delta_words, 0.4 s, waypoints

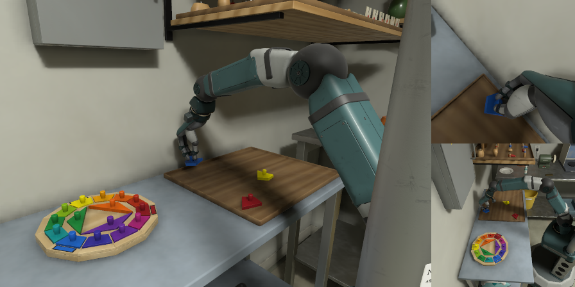R -73 293 863, 19 98 -2, -71 15 69, 5, tips 15 36 124, 24 59 126, 6 54 125. Base. Camera 367, 0 28 96, 100 -1 0

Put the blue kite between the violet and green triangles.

R right 1 up 10 tipnear 2 cw 3 tipleft 1 close 5t501503499i499497499m501500500 B500500500
